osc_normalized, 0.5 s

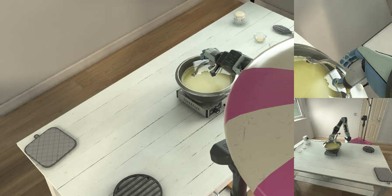R 865 304 227, 43 19 -88, 71 54 46, 41, tips 12 13 105, 18 66 105, 3 66 105, -11 67 102, -23 68 92. Camera -684 352 1486, 72 11 -69, 7 -99 -8

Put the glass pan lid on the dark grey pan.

[-0.117, -0.046, 0.313, 0.000, 0.000, 0.000, -0.52, -0.001, -0.042, 0.000, 0.003, 0.035, 0.001, 0.000, 0.027, -0.001, 0.000, 0.028, 0.001, -0.002, 0.035, -0.005]
